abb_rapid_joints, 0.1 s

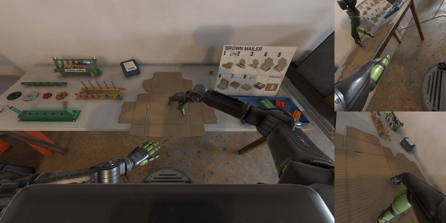R joints 57 33 -75 92 53 -52 16, 515 -55 731, 0 0 -100, 72 70 0, 96, tips 15 -12 123, 21 106 124, 4 106 125, -13 107 122, -28 104 102. L joints 11 58 -78 135 -10 -50 53, 224 114 658, 5 -5 -100, -76 65 -7, 29, tips 56 -104 74, 26 -142 99, 4 -153 102, -18 -145 98, -39 -120 88. Torso joints 339. Base. Head 0 55. Camera 93 1 1297, 57 0 -82, 0 -100 0
T_ROB_R: MoveAbsJ [57.0,32.6,-74.9,92.4,53.0,-51.5,15.9], vmax, fine, tool0;
T_ROB_R: g_MoveTo 96.0;
T_ROB_R: Set_thumb [15.0,-12.0,123.1];
T_ROB_R: Set_index [21.1,105.7,124.2];
T_ROB_R: Set_middle [4.0,106.2,125.3];
T_ROB_R: Set_ring [-12.5,106.7,121.6];
T_ROB_R: Set_little [-28.2,104.4,102.2];
T_ROB_L: MoveAbsJ [11.5,58.3,-78.0,134.8,-10.5,-49.7,53.3], vmax, fine, tool0;
T_ROB_L: g_MoveTo 28.6;
T_ROB_L: Set_thumb [56.1,-103.8,74.3];
T_ROB_L: Set_index [26.2,-142.0,99.1];
T_ROB_L: Set_middle [4.1,-153.0,102.2];
T_ROB_L: Set_ring [-17.6,-144.9,97.7];
T_ROB_L: Set_little [-39.4,-120.4,88.5];
Set_torso [338.8];
Set_base [0.0,0.0,0.0];
Set_head [0.1,55.0];

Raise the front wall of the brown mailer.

T_ROB_R: MoveAbsJ [56.3,32.2,-75.1,91.6,52.5,-50.7,15.7], vmax, fine, tool0;
T_ROB_L: g_MoveTo 28.7;
T_ROB_L: Set_thumb [56.0,-103.9,74.2];
T_ROB_L: Set_index [26.4,-144.4,95.8];
T_ROB_L: Set_middle [4.1,-153.1,102.1];
T_ROB_L: Set_ring [-17.6,-145.0,97.6];
T_ROB_L: Set_little [-39.8,-122.3,85.4];
Set_head [0.0,55.0];
